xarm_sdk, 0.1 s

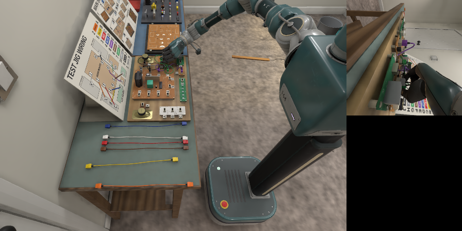R 480 -493 821, 84 2 -55, 13 96 23, 0, tips 9 37 123, 19 59 126, 6 45 63, -10 43 56, -22 42 51. Base. Camera 455 369 1550, -3 -57 -82, -100 3 1
arm.set_servo_cartesian([480.3, -493.1, 820.6, 156.8, 53.4, 153.6])
arm.set_gripper_position(3)
arm.move_thumb(9.0, 36.6, 122.7)
arm.move_index(19.1, 59.1, 126.1)
arm.move_middle(6.5, 44.8, 63.0)
arm.move_ring(-9.8, 42.9, 55.7)
arm.move_little(-21.8, 41.8, 51.0)
base.move(0.0, 0.0, 0.0)

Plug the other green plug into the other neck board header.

arm.set_servo_cartesian([478.7, -495.0, 815.2, 156.4, 52.9, 153.1])
arm.set_gripper_position(0)
arm.move_thumb(16.9, 49.9, 118.6)
arm.move_index(19.5, 40.6, 118.7)
arm.move_ring(-9.9, 43.1, 55.3)
arm.move_little(-21.2, 41.4, 51.3)
base.move(0.0, 0.1, 0.0)
